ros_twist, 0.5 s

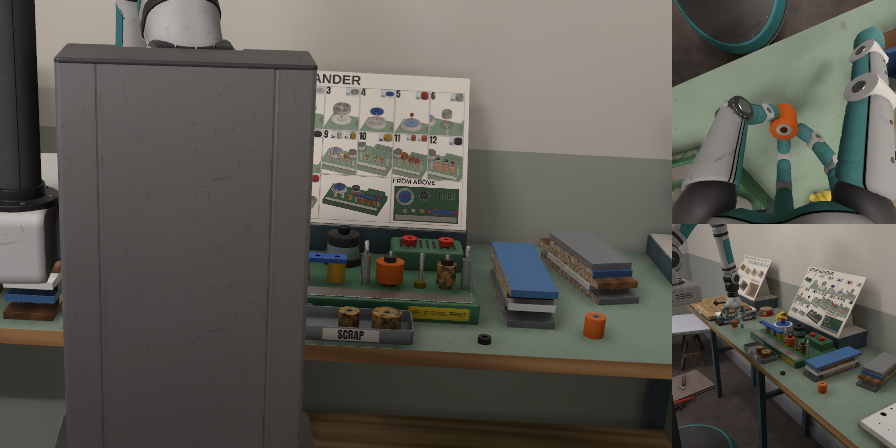R 433 97 19, 0 0 -100, 99 15 0, 29, tips 0 -23 145, 103 -34 138, 13 18 146, -13 18 145, -102 -33 138. Base. Camera -1178 -19 646, 94 -12 -31, -11 -99 5

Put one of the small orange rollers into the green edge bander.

twist: {linear: {x: 0.001, y: 0.000, z: 0.031}, angular: {x: 0.00, y: 0.00, z: 0.00}}
gripper: {position: 0.014}
thumb: {thumb_x: 0.000, thumb_y: 0.000, thumb_z: 0.000}
index: {index_x: -0.013, index_y: 0.004, index_z: 0.009}
middle: {middle_x: 0.000, middle_y: 0.000, middle_z: 0.000}
ring: {ring_x: -0.001, ring_y: 0.002, ring_z: 0.002}
little: {little_x: 0.015, little_y: 0.004, little_z: 0.008}
cmd_vel: {linear: {x: 0.000, y: 0.000}, angular: {z: 0.000}}
